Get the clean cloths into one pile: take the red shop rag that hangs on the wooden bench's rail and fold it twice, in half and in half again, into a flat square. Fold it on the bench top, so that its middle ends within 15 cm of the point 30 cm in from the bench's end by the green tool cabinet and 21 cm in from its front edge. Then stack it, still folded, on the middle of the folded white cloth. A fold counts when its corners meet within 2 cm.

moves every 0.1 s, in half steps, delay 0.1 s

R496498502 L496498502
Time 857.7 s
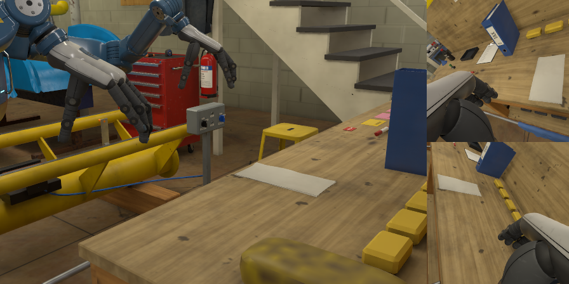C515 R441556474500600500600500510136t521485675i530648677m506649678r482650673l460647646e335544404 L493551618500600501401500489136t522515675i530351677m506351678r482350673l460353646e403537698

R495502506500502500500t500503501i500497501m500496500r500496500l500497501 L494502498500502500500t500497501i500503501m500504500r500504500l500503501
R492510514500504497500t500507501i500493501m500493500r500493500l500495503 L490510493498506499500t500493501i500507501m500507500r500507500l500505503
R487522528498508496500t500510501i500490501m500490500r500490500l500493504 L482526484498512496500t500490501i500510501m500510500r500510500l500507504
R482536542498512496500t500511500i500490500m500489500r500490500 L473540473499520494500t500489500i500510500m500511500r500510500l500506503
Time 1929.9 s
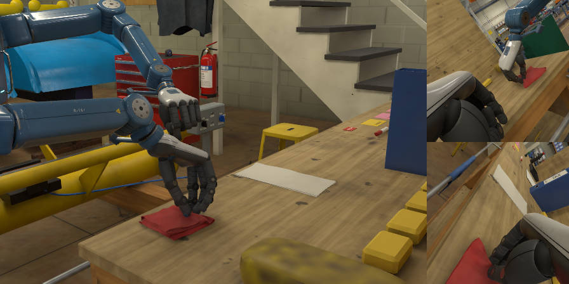C515 R483612502519594472578503562000t521555677i530575679m506572678r482576673l461578655e376538418 L471592584519591463458542581000t530437614i530426677m509438606r486443594l469445585e395498712

Rt501514496i499490497m500497499l500496500
Rt502521492i498486495m500495497
Rt502523492i498484495
Rm501495498
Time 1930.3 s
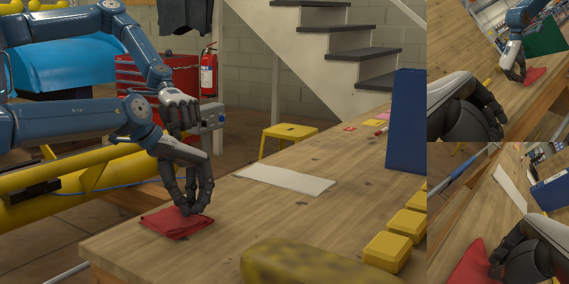C515 R483612502519594472578503562000t521556677i530574679m505569677r482570673l461573655e375538418 L471592584519591463458542581000t530437614i530426677m509438606r486443594l469445585e395498712

hold
hold
hold
R497506500t503523492
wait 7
R497500500
R497494500
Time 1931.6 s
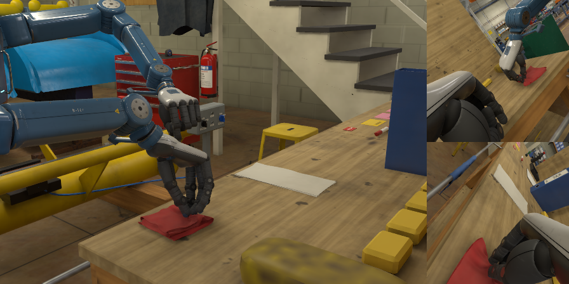C515 R483612502519594471578503562000t521557677i530574679m506568677r482570673l461573655e375537418 L471592584519591463458542581000t530437614i530426677m509438606r486443594l469445585e395498712

R497488500i499484494
R496482499t502520493i499485495m500497498
R494478501t502513496i499488496m499500500
R496480502t501511496i498490496m500501500
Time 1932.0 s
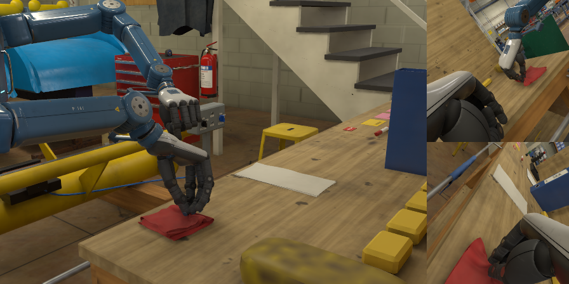C515 R483610501518594471578504562000t521558677i531575679m506566676r482570673l461573655e375537417 L472592584519591463458541581000t530437614i530426677m509438606r486443594l469445585e395497712

R496482502
R497484500
R497490500
Rt502514496
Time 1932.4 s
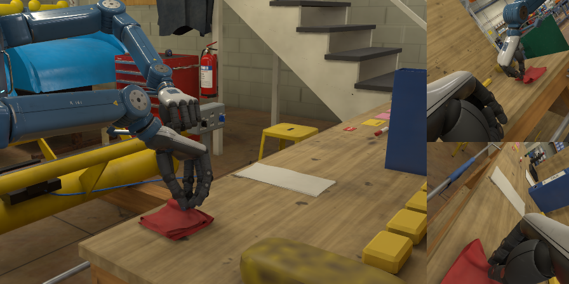C515 R482606501519594471578504562000t520556677i530572679m506567676r482570673l461573655e375536417 L471592584519591463458541581000t530437614i530426677m509438606r486443594l469445585e395497712

hold
hold
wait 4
R504496508
R514496515
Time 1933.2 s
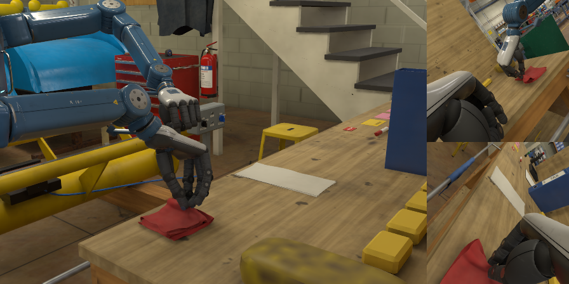C515 R482606501518594471578504562000t520556678i530572679m506567677r482570673l461573655e375536417 L471592584519591463458541581000t530437614i530426677m509438606r486443594l469445585e395497712

R527496524501498498500
R535496533502498497500
R542494538t502515496i500491497m500499500
R545494540501500496500t502517495i499490497
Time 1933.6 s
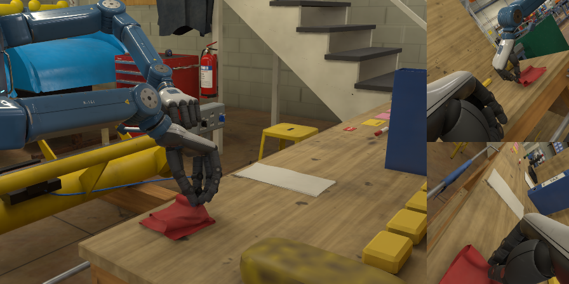C515 R489606507519594473578503563000t520556678i530572679m506567677r482570673l461573655e380538421 L471592584519591463458541581000t530437614i530426677m509438606r486443594l469445585e395497712

R547492541502498494500t502515496i499491497
R545494540t502516494i499490496
R545494540502498497500t502518494i499488496m500498499e544510539
R545494540504498495500t502519493i498486495m500497498e542510540
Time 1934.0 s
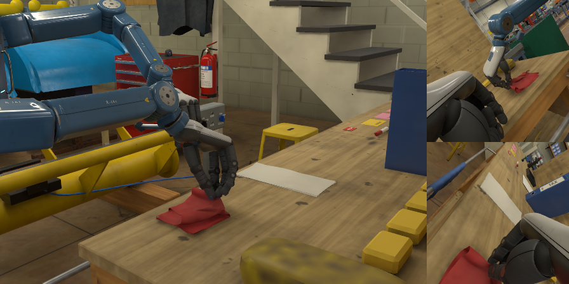C515 R500606515521594474577501564000t521557677i531574679m506568677r482570673l461573655e389541429 L471592584519591463458541581000t530437614i530426677m509438606r486443594l469445585e395497712

R545494540502496494500t502521493i498485495e541512542
R545496540501494496500t503523491i498484494m500496498e540510541
R545496537501494496500
R540496534501494496500
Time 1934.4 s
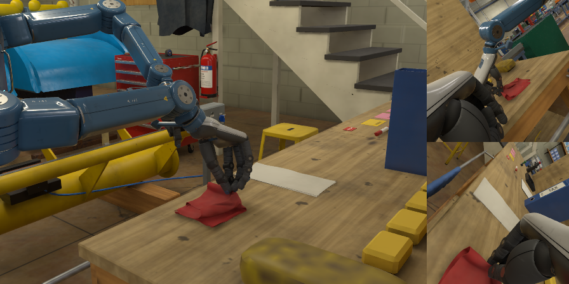C515 R510605524523594475575499566000t521557677i531573679m506567677r482570673l461573655e397542437 L471592584519591463458541581000t530437614i530426677m509438606r486443594l469445585e395497712

R529496525502496497500
R517496517502496497500t503524492
R507496507
R500496503
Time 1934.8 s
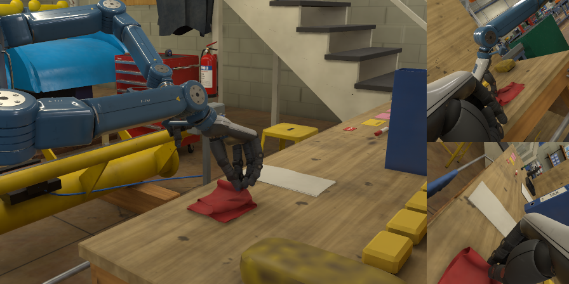C515 R516605529525594477573497568000t521557677i531572679m506567676r482570673l461573655e402543443 L471592584519591463458541581000t530437614i530426677m509438606r486443594l469445585e395497712

Rt503521493i498487496m501498499 L497498500
Rt502515495i498491497m501500500
Rt502512496i498491497
Rm500499500
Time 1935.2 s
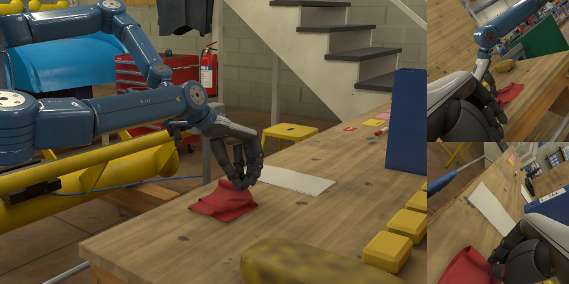C515 R517605529526594477573497568000t520557677i530574679m506568677r482570673l461573655e402543443 L471592584519591463458541581000t530437614i530426677m509438606r486443594l469445585e395497712

L499498502
R504496508 L507498507
R513496517 L518498516500496500500
R528496530501498498500 L537502527498494499500
R538498540501496498500 L553504536498492499500
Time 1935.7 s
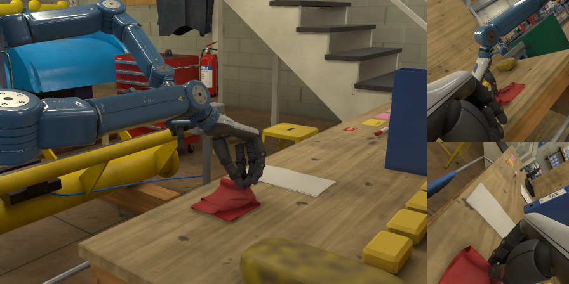C515 R519605531526594478573497569000t520557677i530574679m506568677r482570673l461573655e404544444 L475592586519591463457542580000t530437614i530426677m509438606r486443594l469445585e395497712

R545496547501496498500t502514496m500499499 L561504542498490499500
R548494549500496497500t502516495i499489496m500498499 L564502544498490499500
R548494549501494496500t503518495i499488496e542496562 L564502544500490497500
R547492551t503519493i498487495m500497498e539498565 L564502544500488497500
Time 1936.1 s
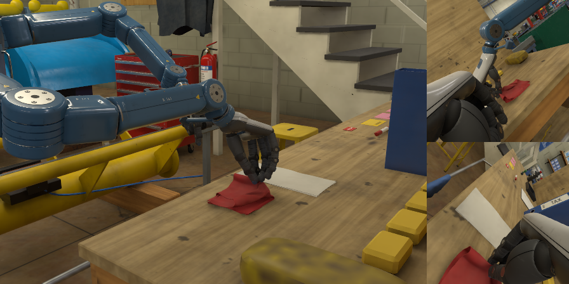C515 R529605541527594479570496571000t520558677i531574679m506568677r482570673l461573655e411545455 L489593596522591464452542577000t530437614i530426677m509438606r486443594l469445585e395500713

R547490548502496497500t503521492i498485494e539504570 L563502543498488499500
R545492550502496497500t503523491i498484494m500496498e536502570 L563502543498490499500
R547492548501496496500 L562502540501490498500
R543492546501496496500 L559502538501490498500
